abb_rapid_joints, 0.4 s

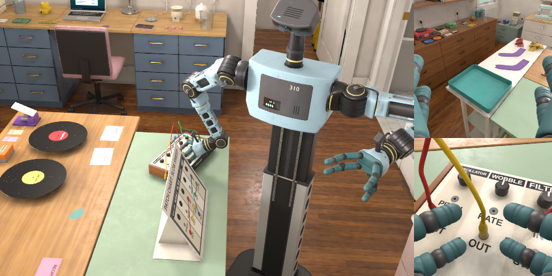R joints -33 56 -70 85 142 91 90, 6 -511 86, 36 -81 -47, -92 -38 -4, 33, tips 19 -25 109, 19 24 109, -19 23 107, -19 -24 108. L joints 74 99 -67 119 -61 15 -113, 543 329 631, 88 -45 -15, -45 -89 0, 112, tips 19 66 131, 19 -66 131, -19 -66 131, -19 66 131. Torso joints 932. Base. Camera 1577 447 1374, -75 -39 -54, -47 88 2
T_ROB_R: MoveAbsJ [-32.8,55.7,-69.9,85.1,141.7,90.8,90.3], vmax, fine, tool0;
T_ROB_R: g_MoveTo 32.8;
T_ROB_R: Set_thumb [18.6,-24.7,108.9];
T_ROB_R: Set_index [18.6,24.3,108.7];
T_ROB_R: Set_middle [-18.6,23.3,107.3];
T_ROB_R: Set_ring [-18.6,-23.6,107.7];
T_ROB_L: MoveAbsJ [73.8,99.0,-66.9,119.5,-60.9,14.9,-113.4], vmax, fine, tool0;
T_ROB_L: g_MoveTo 111.7;
T_ROB_L: Set_thumb [18.6,66.1,131.1];
T_ROB_L: Set_index [18.6,-66.1,131.0];
T_ROB_L: Set_middle [-18.6,-66.1,131.0];
T_ROB_L: Set_ring [-18.6,66.1,131.0];
Set_torso [931.6];
Set_base [0.0,0.0,0.0];

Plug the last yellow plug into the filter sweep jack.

T_ROB_R: g_MoveTo 22.9;
T_ROB_R: Set_thumb [18.6,-19.3,115.0];
T_ROB_R: Set_index [18.6,20.1,111.8];
T_ROB_R: Set_middle [-18.6,24.1,109.1];
T_ROB_R: Set_ring [-18.6,-24.3,109.5];
T_ROB_L: MoveAbsJ [73.8,99.0,-66.9,119.5,-60.9,14.8,-113.4], vmax, fine, tool0;
